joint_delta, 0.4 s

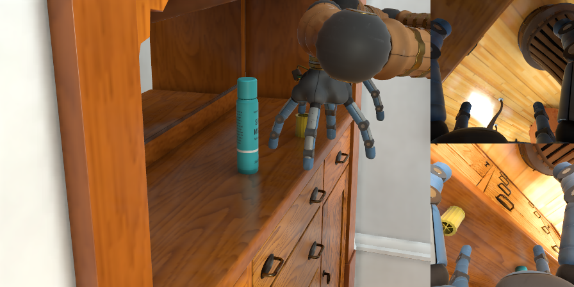R joints 49 84 -78 136 93 -102 -3, 476 -149 98, 0 0 -100, 1 100 0, 195, tips 0 -110 179, 109 0 179, 0 109 179, -109 0 179. L joints 65 100 -82 141 -78 87 -13, 443 229 116, 0 0 -100, 0 -100 0, 195, tips 0 110 179, 110 0 179, 0 -110 179, -110 0 179. Torso joints 258. Camera 143 1556 563, 37 -88 -31, -93 -38 -2

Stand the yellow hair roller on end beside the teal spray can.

R585509492517418579545475t500515500i483500500m500483500r517500500 L614483508490496520379500 T498
